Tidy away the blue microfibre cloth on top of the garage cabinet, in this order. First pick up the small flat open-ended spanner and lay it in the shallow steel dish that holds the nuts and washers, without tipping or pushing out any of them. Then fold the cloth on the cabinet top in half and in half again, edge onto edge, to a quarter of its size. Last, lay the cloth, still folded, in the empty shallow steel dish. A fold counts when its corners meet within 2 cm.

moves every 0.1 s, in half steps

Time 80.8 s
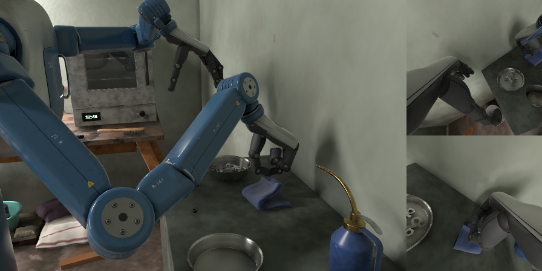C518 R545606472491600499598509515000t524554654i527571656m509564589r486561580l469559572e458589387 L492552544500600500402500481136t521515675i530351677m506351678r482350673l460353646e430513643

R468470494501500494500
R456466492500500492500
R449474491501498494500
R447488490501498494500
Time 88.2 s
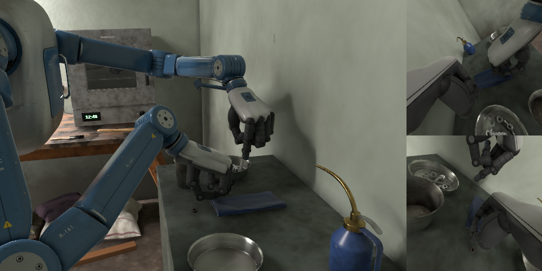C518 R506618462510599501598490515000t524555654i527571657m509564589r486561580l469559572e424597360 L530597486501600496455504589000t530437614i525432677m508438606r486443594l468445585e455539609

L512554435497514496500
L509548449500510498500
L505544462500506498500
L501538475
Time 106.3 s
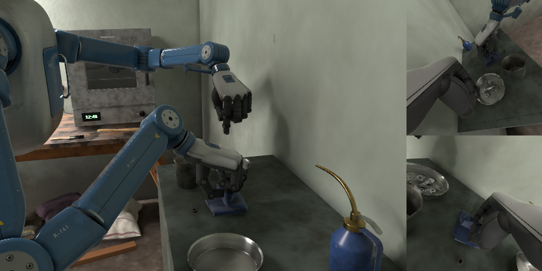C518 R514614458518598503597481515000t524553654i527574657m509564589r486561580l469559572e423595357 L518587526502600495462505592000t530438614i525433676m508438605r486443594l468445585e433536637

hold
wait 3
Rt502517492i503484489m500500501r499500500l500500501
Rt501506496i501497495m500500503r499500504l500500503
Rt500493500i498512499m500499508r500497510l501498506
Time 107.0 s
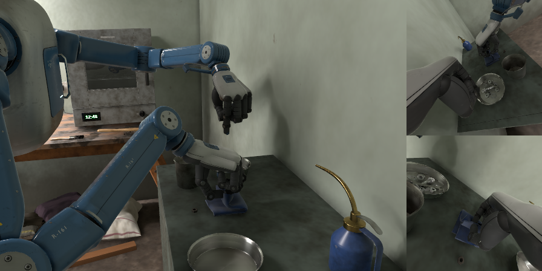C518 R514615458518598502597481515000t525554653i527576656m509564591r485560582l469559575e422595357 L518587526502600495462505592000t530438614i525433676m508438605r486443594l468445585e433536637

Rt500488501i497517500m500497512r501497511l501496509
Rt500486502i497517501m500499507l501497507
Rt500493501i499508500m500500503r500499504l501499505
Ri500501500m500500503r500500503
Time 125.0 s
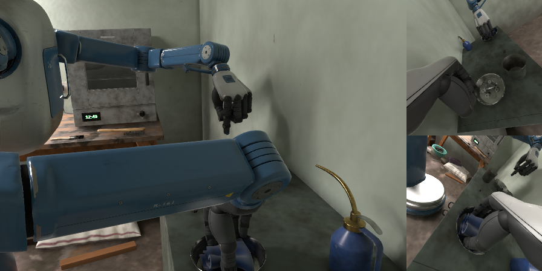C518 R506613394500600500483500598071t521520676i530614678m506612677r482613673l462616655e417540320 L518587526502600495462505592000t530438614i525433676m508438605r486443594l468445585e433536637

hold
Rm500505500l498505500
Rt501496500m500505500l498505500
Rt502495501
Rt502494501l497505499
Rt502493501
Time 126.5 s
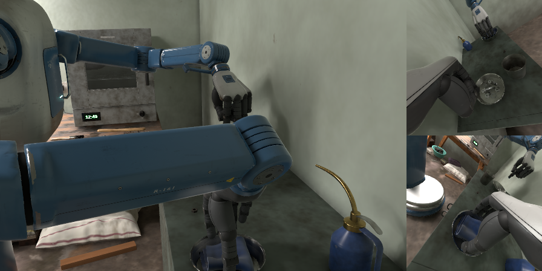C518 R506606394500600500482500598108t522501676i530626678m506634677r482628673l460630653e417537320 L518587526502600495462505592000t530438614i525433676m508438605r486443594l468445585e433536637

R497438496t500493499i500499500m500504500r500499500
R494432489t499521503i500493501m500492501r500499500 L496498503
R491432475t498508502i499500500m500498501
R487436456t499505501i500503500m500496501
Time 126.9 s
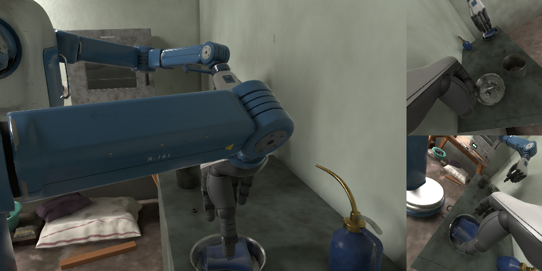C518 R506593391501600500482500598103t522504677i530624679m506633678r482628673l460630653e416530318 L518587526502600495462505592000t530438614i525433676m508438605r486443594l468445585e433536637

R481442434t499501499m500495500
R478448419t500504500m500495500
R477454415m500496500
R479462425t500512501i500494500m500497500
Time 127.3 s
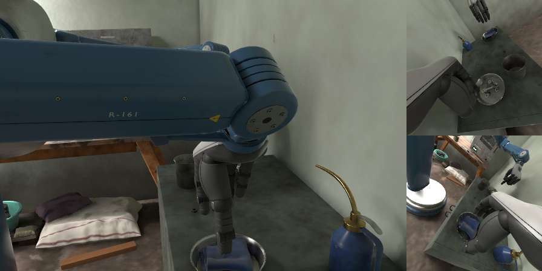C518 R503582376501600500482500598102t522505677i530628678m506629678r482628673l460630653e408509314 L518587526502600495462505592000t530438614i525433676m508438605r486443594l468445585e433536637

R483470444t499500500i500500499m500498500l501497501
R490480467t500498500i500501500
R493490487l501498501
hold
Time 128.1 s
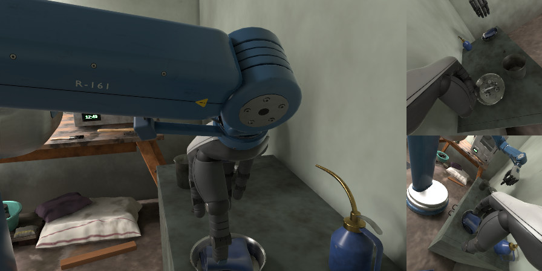C518 R501578367500600500482500598100t522506677i530627678m506627678r482628673l461630654e406500314 L518587526502600495462505592000t530438614i525433676m508438605r486443594l468445585e433536637

R494498501
hold
hold
hold
Lt500499503i499494502m500500501
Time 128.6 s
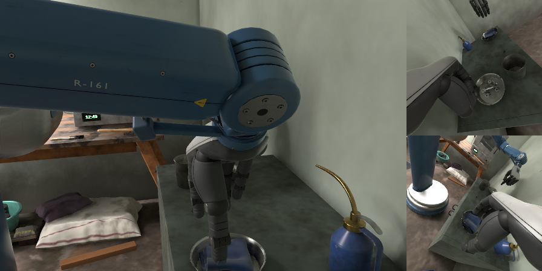C518 R501578367500600500482500598100t522506677i530627678m506627678r482628673l461631654e405499314 L518587526502600495462505592000t530438614i525433676m508438605r486443594l468445585e433536637

Lt499502524i498477505m500499516r500501507l501500501
Lt495526554i499448506m498482547r499497536l501504520
Lt492565556i503439502m497439565r496460571l498486554
Lt494568533i506444496m497421550r495421567l491441565
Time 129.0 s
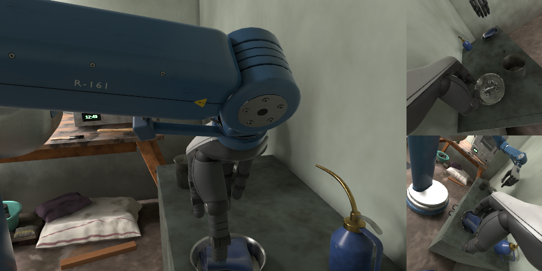C518 R501578367500600500482500598100t522506677i530627678m506627678r482628673l461631654e405499314 L518587526502600495462505592043t525465670i524384683m506417658r484437638l469448613e433536637

Lt497546506i506474496m500435520r497422536l491412537
Lt499520497i503484496m501475501r501449505l494429504
Lt499509498m501490499r501478498l501470493
Ll501490495
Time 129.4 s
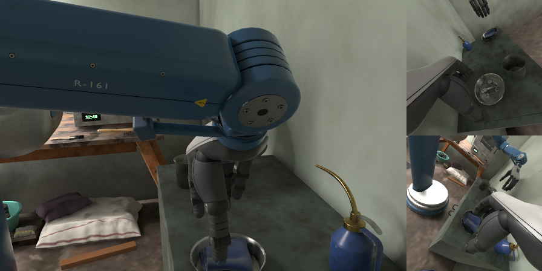C518 R501578367500600500482500598100t522506677i530627678m506627678r482628673l461631654e405499314 L518587526502600495462505592136t521514675i529354678m506355677r482354673l460358649e433536637

Ll500495497
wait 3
Ll499496498
hold
hold
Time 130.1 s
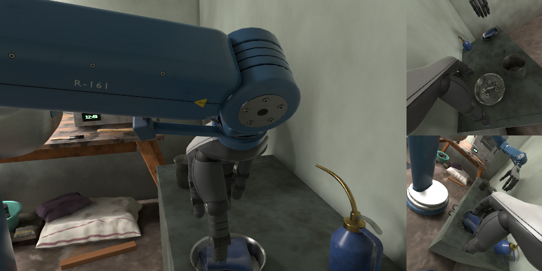C518 R501578367500600500482500598100t522506677i530627678m506627678r482628673l461631654e405499314 L518587526502600495462505592136t521516675i529353677m506351678r482351673l460354646e433536637

hold
hold
hold
hold
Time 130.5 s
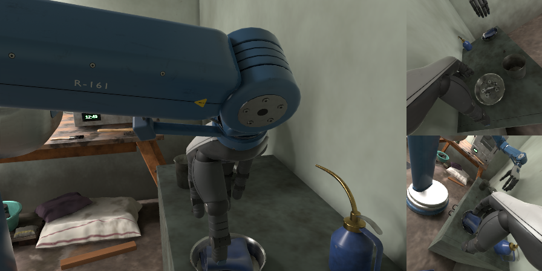C518 R501578367500600500482500598100t522506677i530627678m506627678r482628673l461631654e405499314 L518587526502600495462505592136t521516675i529353677m506351678r482351673l460353646e433536637

hold
hold
hold
hold
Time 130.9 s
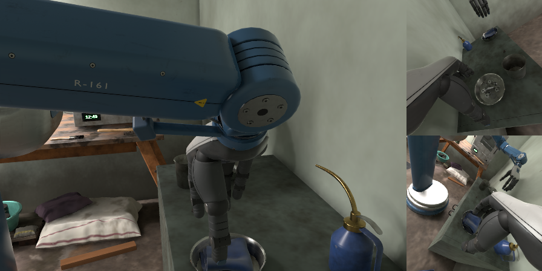C518 R501578367500600500482500598100t522506677i530627678m506627678r482628673l461631654e405499314 L518587526502600495462505592136t521516675i529353677m506351678r482351673l460353646e433536637

done
